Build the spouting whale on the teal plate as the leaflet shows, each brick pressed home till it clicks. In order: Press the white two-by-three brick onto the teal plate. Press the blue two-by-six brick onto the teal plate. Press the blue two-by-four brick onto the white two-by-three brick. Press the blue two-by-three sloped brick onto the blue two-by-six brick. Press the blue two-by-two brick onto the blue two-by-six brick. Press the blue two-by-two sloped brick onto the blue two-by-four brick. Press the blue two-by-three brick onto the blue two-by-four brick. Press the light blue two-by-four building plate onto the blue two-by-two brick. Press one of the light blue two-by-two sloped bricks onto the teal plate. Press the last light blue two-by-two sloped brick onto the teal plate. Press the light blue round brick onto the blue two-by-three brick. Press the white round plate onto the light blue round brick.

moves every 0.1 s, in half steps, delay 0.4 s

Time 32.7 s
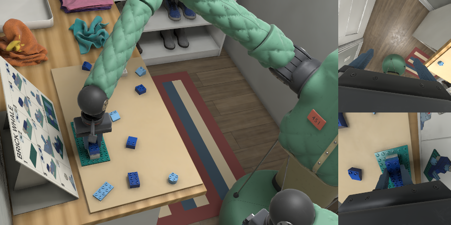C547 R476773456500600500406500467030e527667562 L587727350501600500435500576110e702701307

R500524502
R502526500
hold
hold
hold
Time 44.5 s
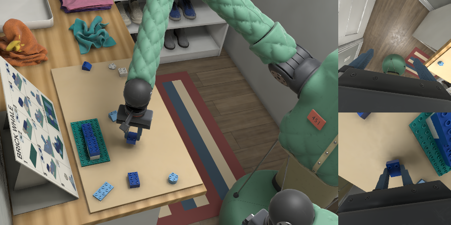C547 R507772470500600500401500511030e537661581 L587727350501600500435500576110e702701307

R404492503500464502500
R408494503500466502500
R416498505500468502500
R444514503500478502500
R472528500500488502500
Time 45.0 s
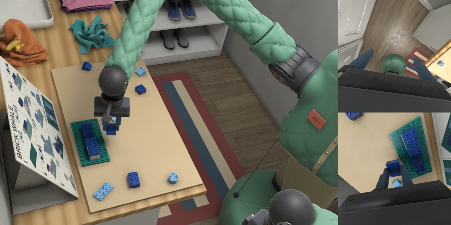C547 R485765470500600500401500483030e534665579 L587727350501600500435500576110e702701307

R494528498
R504522498
R506510498
hold
hold
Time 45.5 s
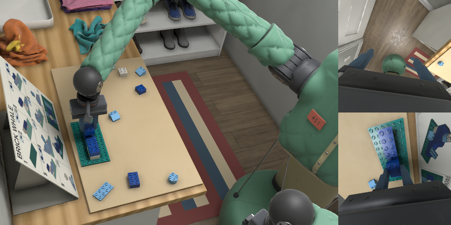C547 R471770471500600500406500466030e530670575 L587727350501600500435500576110e702701306

hold
R504500496
R506506492
R506506494
R506504498
R502500500
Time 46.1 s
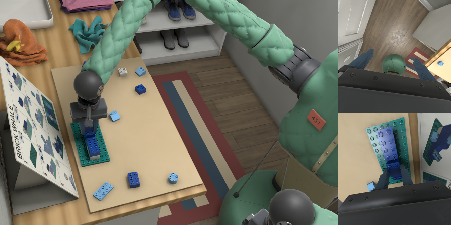C547 R472772470499600500406500466030e530670574 L587727350501600500435500576110e702701306

R498498498
R500500500
R506504502
R506512504
R504522502
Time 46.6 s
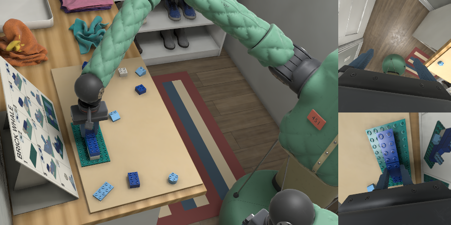C547 R472773469499600500406499466030e529670573 L588727350500600500435500576110e702701306

R504522502
hold
hold
R504508502
R504500502500500500514
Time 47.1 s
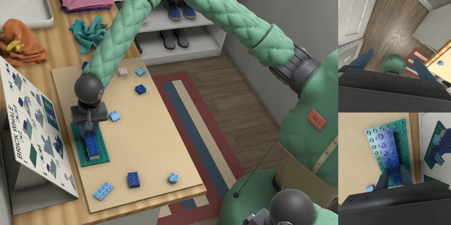C547 R472774469499600500406499466031e529671572 L588727350500600500435500576110e702701307

R504498502
hold
hold
R504490500500500500506
R502468502
R502450504
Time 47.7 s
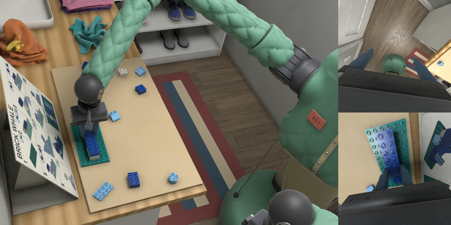C547 R472774469499600500406499466042e529671573 L587727350501600500435500576110e702702307

R512460518500498500500
R524482538500496500500
R543496570500492500500
R559498593500488500500
R565498605500486500500
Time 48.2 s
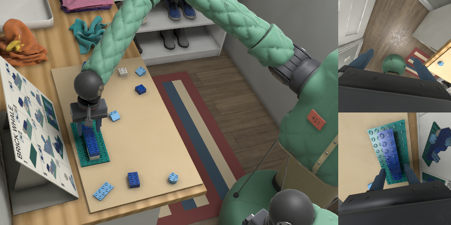C547 R472768470499600500406499466050e531669576 L587727350501600500435500576110e702701307

R567496605502486500500
R557496587502488498500
R545496570502490498500
R539496562502492500500
R537496560502492500500
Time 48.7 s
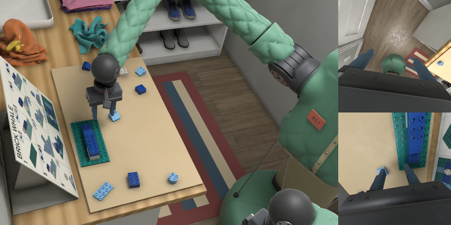C547 R485768492499600499410499457050e542682606 L587727350500600500435500576110e702701306

R533498554
R528498544502496498500
R526498538502494498500e512632516
R524498536502494500500e516614510
R524500538502496500500e520580508
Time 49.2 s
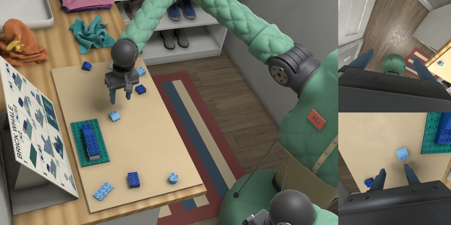C547 R497767509499600499414499449050e551712625 L587727350501600500435500576110e702702306

R528496542502496500500e526558514
R538496552502492500500e536570516
R545498564502490500500e546590514
R543502566500492500500e552582515
R537518556502494500500e552544528
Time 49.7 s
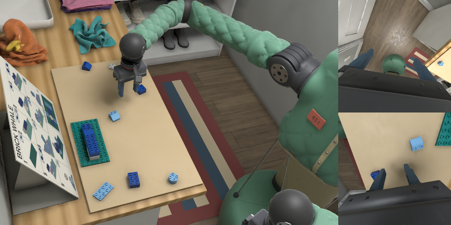C547 R503767519499600499416499445050e557747629 L587727350501600500435500576110e702702306

R526526540502494498500e540506530
R514516522e520490518
hold
hold
hold
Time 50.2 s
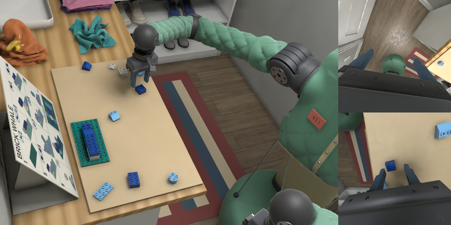C547 R513770534499600499420499439050e572766635 L587727350500600500435500576110e702702306

hold
R502514500e500480508
R500530500500502502500e504468514
R500534500e504460516
R502528500e504462516
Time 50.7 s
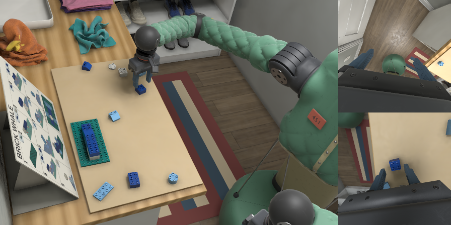C547 R514772536500600500421500439050e573766636 L587727350501600500435500576110e702702306

R502516500e498464510
R502506500500500500500e494472506 Le494496500
hold
hold
hold
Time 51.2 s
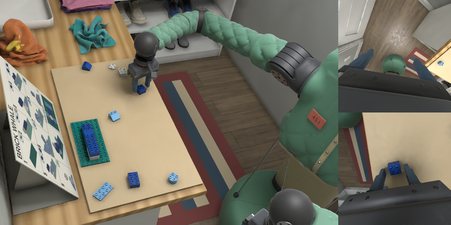C547 R513780536499600500421500439050e575758640 L587727350501600500435500576110e702702306

R502496500500500500460
R502496500500500500460
R502496500500500500460
R502496500500500500468
hold
